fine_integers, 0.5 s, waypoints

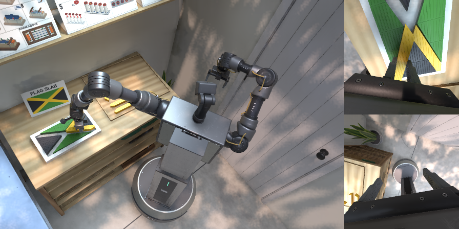R 456 -25 274, 0 0 -100, 0 -100 0, 110. L -130 628 79, 0 0 -100, 82 57 0, 25. Base. Camera -751 62 1574, 54 5 -84, 35 -92 17
45589,-2534,27413,31410,1,-3,11000,-13045,62807,7889,14587,27809,35,2548,0,0,0

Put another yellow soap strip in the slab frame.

45596,-2555,27415,31415,1,-2,11000,-13053,62838,7149,14592,27815,31,2074,-4,-18,3
